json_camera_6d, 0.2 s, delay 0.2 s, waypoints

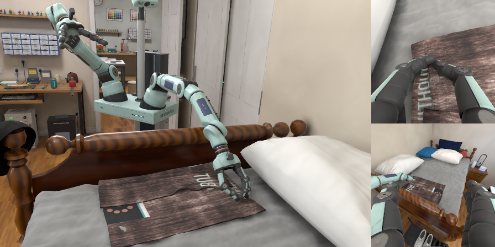R -432 -345 1176, 61 61 -50, -73 19 -66, 152, tips 0 -92 177, 15 91 178, -15 91 178. L 207 284 1106, 28 89 -36, -94 19 -28, 8, tips 0 8 178, 15 -5 179, -15 -41 178. Camera 1526, 5 -95 -32
{"right": {"position": [-0.432, -0.345, 1.176], "rotation": [0.312, -0.766, -0.562, -0.725, 0.190, -0.662], "gripper": 0.152, "thumb": [0.000, -0.092, 0.177], "index": [0.015, 0.091, 0.178], "middle": [-0.015, 0.091, 0.178]}, "left": {"position": [0.207, 0.284, 1.106], "rotation": [0.182, -0.420, -0.889, -0.942, 0.186, -0.281], "gripper": 0.008, "thumb": [0.000, 0.008, 0.178], "index": [0.015, -0.005, 0.179], "middle": [-0.015, -0.041, 0.178]}}

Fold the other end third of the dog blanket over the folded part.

{"right": {"position": [-0.431, -0.344, 1.175], "rotation": [0.308, -0.766, -0.564, -0.734, 0.186, -0.654], "gripper": 0.152, "thumb": [0.000, -0.092, 0.177], "index": [0.015, 0.090, 0.178], "middle": [-0.015, 0.091, 0.178]}, "left": {"position": [0.207, 0.288, 1.108], "rotation": [0.187, -0.410, -0.893, -0.943, 0.181, -0.281], "gripper": 0.000, "thumb": [0.000, -0.019, 0.160], "index": [0.015, 0.019, 0.166], "middle": [-0.015, -0.015, 0.172]}}
